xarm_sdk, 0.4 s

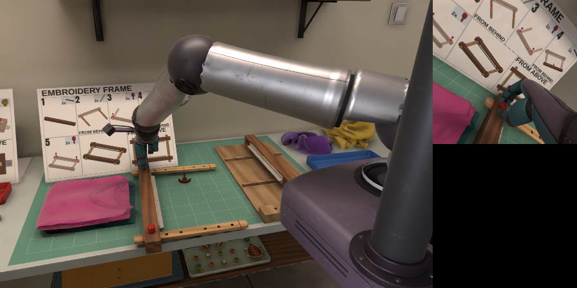R 716 300 49, 6 -1 -100, 99 -11 6, 9, tips 15 35 124, 24 59 125, 5 60 124, -10 43 56, -22 42 51. Base. Camera -244 441 538, 85 -35 -40, -37 -93 2
arm.set_servo_cartesian([715.7, 300.1, 49.5, 176.3, -0.1, 83.9])
arm.set_gripper_position(81)
arm.move_thumb(14.8, 35.3, 124.0)
arm.move_index(23.9, 59.3, 124.9)
arm.move_middle(5.5, 59.6, 124.4)
arm.move_ring(-10.5, 42.7, 55.9)
arm.move_little(-22.0, 41.9, 50.9)
base.move(0.0, 0.0, 0.0)

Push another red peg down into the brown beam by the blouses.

arm.set_servo_cartesian([715.9, 303.9, 48.3, 176.3, -0.1, 84.0])
arm.set_gripper_position(0)
arm.move_thumb(17.6, 50.4, 119.0)
arm.move_index(22.0, 50.5, 121.8)
arm.move_middle(5.5, 53.6, 122.1)
arm.move_ring(-10.6, 43.0, 55.8)
arm.move_little(-21.6, 41.9, 50.9)
base.move(-0.1, 0.0, 0.0)
